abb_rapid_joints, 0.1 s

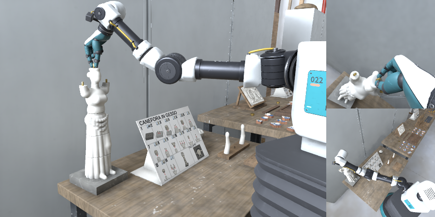R joints 81 51 51 -2 -98 17, 413 -738 516, 0 0 -100, 41 -91 0, 0, tips 15 37 125, 16 57 126, 7 45 63, -10 43 56, -22 41 51. Torso joints 358. Base. Camera 736 331 585, -51 -83 -22, -85 52 1
MoveAbsJ [80.9,51.0,50.6,-2.1,-98.0,16.8], vmax, fine, tool0;
g_MoveTo 0.0;
Set_thumb [14.6,36.6,124.5];
Set_index [16.3,57.0,125.9];
Set_middle [6.7,44.7,62.8];
Set_ring [-9.9,43.0,55.7];
Set_little [-21.7,41.3,51.1];
Set_torso [357.7];
Set_base [0.0,0.0,0.0];

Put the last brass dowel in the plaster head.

MoveAbsJ [86.2,49.5,46.9,-6.2,-97.5,14.8], vmax, fine, tool0;
g_MoveTo 7.6;
Set_thumb [14.7,27.1,124.0];
Set_index [15.3,66.0,125.4];
Set_middle [6.6,44.2,64.7];
Set_ring [-10.0,42.1,57.4];
Set_little [-21.5,41.3,52.2];
Set_base [0.0,-0.2,0.0];
